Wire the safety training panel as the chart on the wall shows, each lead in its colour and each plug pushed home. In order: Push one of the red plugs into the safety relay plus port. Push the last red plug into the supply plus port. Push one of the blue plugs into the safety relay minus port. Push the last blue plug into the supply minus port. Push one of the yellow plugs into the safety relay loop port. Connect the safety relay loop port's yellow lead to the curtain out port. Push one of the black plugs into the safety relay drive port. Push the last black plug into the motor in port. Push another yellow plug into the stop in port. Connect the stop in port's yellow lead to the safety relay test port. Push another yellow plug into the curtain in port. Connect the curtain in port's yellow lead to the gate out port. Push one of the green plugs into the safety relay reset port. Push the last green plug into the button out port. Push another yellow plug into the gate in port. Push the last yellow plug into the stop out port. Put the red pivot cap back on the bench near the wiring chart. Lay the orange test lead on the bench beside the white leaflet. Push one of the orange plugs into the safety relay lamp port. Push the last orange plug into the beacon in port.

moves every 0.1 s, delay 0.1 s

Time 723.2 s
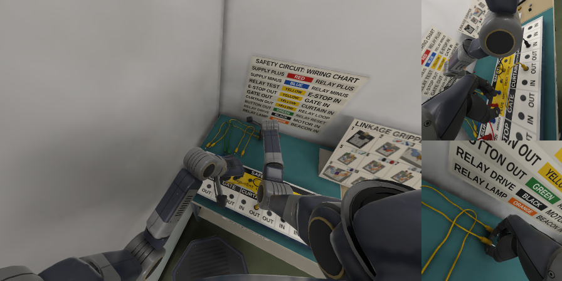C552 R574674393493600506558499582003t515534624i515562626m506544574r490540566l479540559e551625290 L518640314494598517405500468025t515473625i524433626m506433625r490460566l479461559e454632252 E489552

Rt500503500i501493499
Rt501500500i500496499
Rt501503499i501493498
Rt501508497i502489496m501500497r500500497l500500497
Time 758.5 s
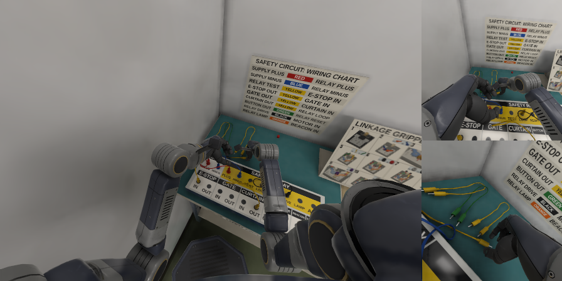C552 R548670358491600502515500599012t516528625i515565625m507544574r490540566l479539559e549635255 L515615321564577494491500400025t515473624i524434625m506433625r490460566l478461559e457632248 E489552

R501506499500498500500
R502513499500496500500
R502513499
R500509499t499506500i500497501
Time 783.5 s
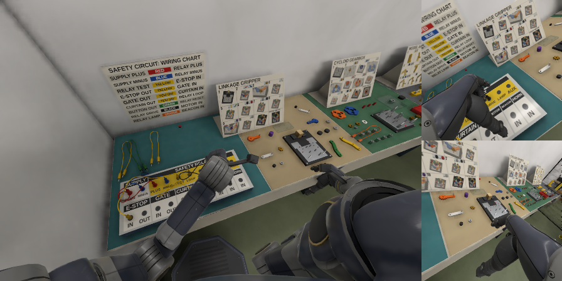C552 R597640311478597515557500582096t516488623i523603625m507607625r490540566l479539560e542635247 L514635322525597505520500402071t515512623i515396624m506456574r490460566l478461560e460632249 E489552

hold
hold
hold
hold
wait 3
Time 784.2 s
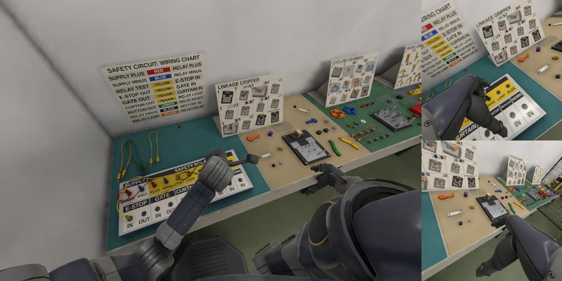C552 R598640311479597515557500582096t516488623i523603625m507607625r490540566l479539560e543635247 L514635322525597505520500402071t515512623i515396624m506456574r490460566l478461560e460632249 E489552

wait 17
R499499499500499500500t500502501i501500500m500499500 L499499499500499500500t500499500i500501500
R497499500499493502500t499515501i501491500m500490500 L498499499499492500500t500491501i500509501
R495499501499486504500t500517501i500489500m500488500 L496499499499486501500t500487501i500512501
R491499504499483505500t500513500i500490499m500488500 L493500501499483502500t500485501i500511500
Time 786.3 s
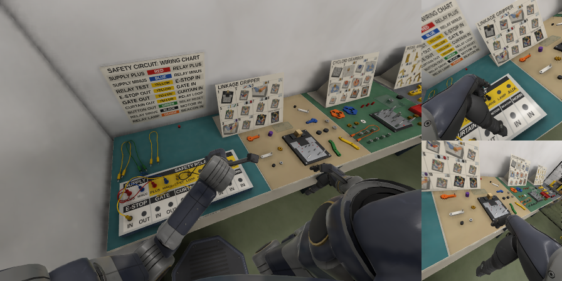C552 R597640311477596513553501585095t515492624i524601626m507604625r490540566l479539560e544635249 L514635322525597505525499403067t515509624i515399625m506456574r490460566l478461560e461631250 E489552

R485498506499483505500t500511500i500490500m500488500 L489500502498482501500t500487500i500510499
R478497508499483504500t500514500i500487500m500488500 L483499504498482501500t500487500i500511500
R471496510499483504500t500514500i500487500m500488500 L478499505498483502500t500487500i500512500
R464495513499483505500t500511500i500488500m500488500 L474499506498483502500t500488500i500513500
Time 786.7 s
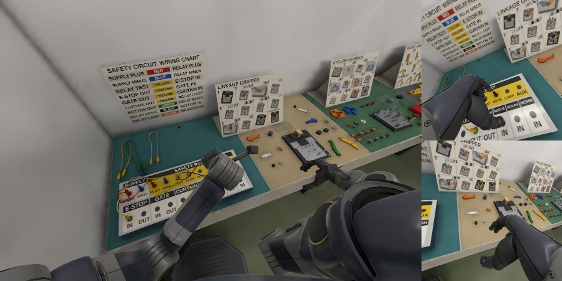C552 R590639314468595504529506595060t515511624i524585626m507587625r490540566l479539560e548635256 L509635324521597509550497413041t515492624i515415625m506456574r490460566l478461560e464630252 E489552

R459495516498483505500t500509500i500488500m500488500 L470500507498483501500t500490500i500512500
R456495517498484504500t500508500i500489500m500488500 L466500509499483501500t500491500i500511500
R454494517499485504500t500502500i500495500m500495500 L463499511499482502500t500492500i500505500
R453494517500486504500t500503500i500497500m500495500 L459499512498482502500t500498500i500504500
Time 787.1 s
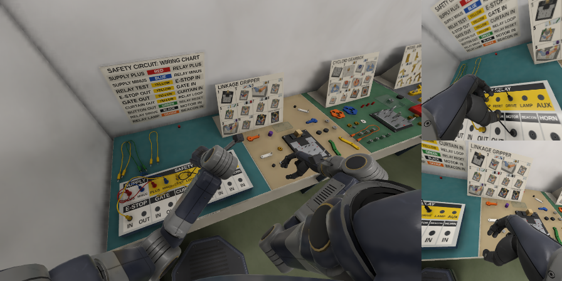C552 R570637321462592491500510599029t515525624i524568625m507570625r490540566l479539560e550635258 L494635328516598512574496432018t515477624i515431626m506456574r490460566l478461560e465629255 E489552

R453494518500487504500i500498500m500499500l500500499 L456500512498483501500t500497500
R453494518499487504500t500506498i500496499m500497499r500500498l500500498 L454501512498483501500t500498499i500504499
R453495517499488504500t500501500i500499500m500499500r499500500l500501500 L453501513498483502500t501493498i501508498m500500498r500500498l501500498
R453495517499488504500t500504499i500498499m500497499r500500499l500500499 L453502514499483502500t500499500i500502500m501500500r499500500l501500500
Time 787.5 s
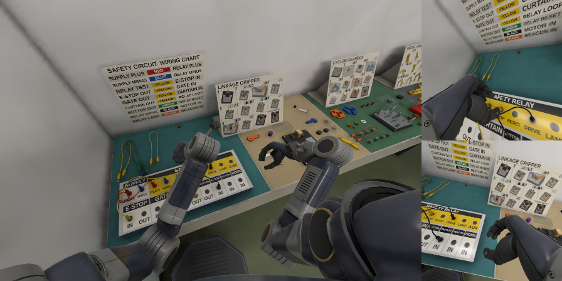C552 R552635329459590482481511598024t515527624i524565625m507568625r490540566l479539559e551635261 L477635334511599512587496452014t515474624i516434625m506456574r490460566l478461560e464628257 E489552

R453495517499488504500t500499500i500501500m500500501r500500501l500500501 L452503513499483501500t500496499i500504499m500500499r500500499l500500499
R453494518500488503500t500499500i500501500m500500501 L453504513499483501500t500493498i500507498m500500497r500500497l500500498
R453494517500488503500t500498501i500502501 L454505513499482502500t499501501i499497501m500500501r500500501l500500501
R453495517500487504500 L456507512498482502500m500500502r500500502
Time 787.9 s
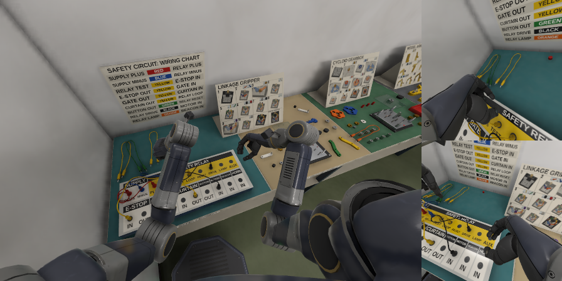C552 R528632337460587471460511591023t515528624i524565625m507567626r490540566l479539560e551633271 L453637341506599512598497480003t516467622i516442623m506456572r490460564l479461558e461626264 E489552

R453495517499487504500 L459509511498483502500r500500502
R453495518499487504500 L463512510499483502500
R454495518500486505500 L466515510499483501500
R455495516500485505500 L469520509499487501500
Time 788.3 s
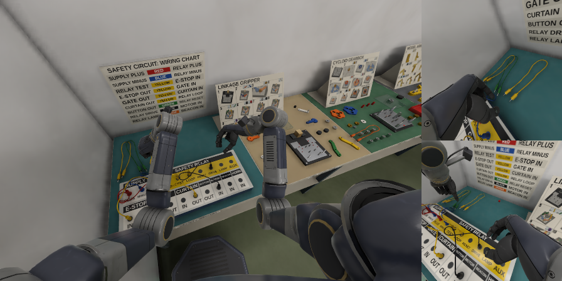C552 R507631345462584461441510580024t515528624i524566626m507567626r490540566l479539560e548628283 L435642346500600510600499507011t515472625i515435626m506456574r490460566l479461560e459622272 E489552

R457495515499484505500 L471527507500491501500
R463496514499483505500 L477534505500495501500
R469497512499483505500 L484538504
R476498509499484505500 L491536501
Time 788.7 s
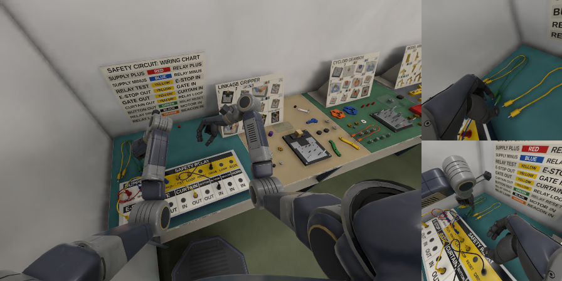C552 R490629352468580450421507562024t515528624i524566626m507567626r490540566l479539560e543620297 L424656349498600508598500519012t514472625i515435626m506456574r490460566l479461560e456622273 E489552

R482499507500484505500 L497530499
R488500504500484505500 L499522499
R494500502499485505500 L500515499
R497500500499491503500 L500507499
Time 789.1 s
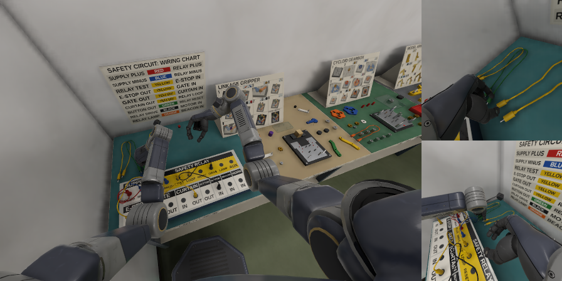C552 R483629354476577441408501540024t515528624i524566626m507567626r490540566l479539560e539611306 L422669350498600508598500519012t514472625i515435626m506456574r490460566l479461560e455623272 E489552

L500501499
hold
hold
hold
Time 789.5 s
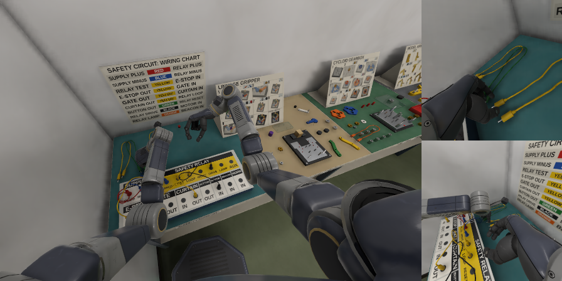C552 R482629354478576439406500535024t515528624i524566626m507567626r490540566l479539560e539610307 L422670350498600508598500519012t514472625i515435626m506456574r490460566l479461560e455623271 E489552

hold
R501500499 L501500500
R502500499
hold
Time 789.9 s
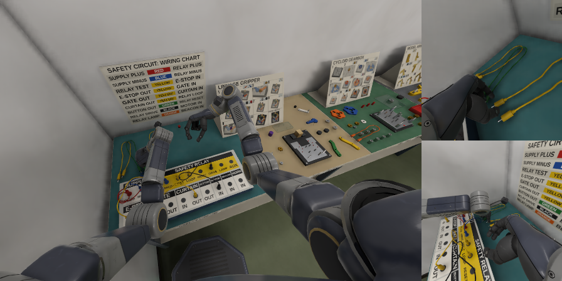C552 R483629355477576440406500535024t515528624i524566626m507567626r490540566l479539560e539610307 L422670350498600508598500519012t514472625i515435626m506456574r490460566l479461560e455623272 E489552

hold
hold
L500502497500504500500
L500506496500508500500
L500508497500506500500
